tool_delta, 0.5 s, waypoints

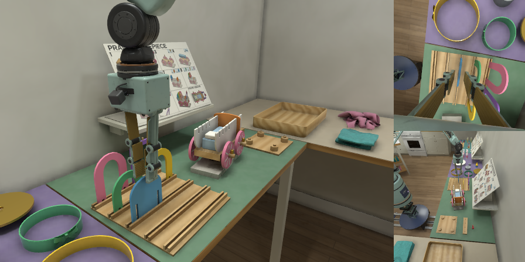R -130 320 595, 0 100 0, -82 0 57, 32. Base. Camera 462, 0 34 94, 100 0 0

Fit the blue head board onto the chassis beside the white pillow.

R500501520500500500500
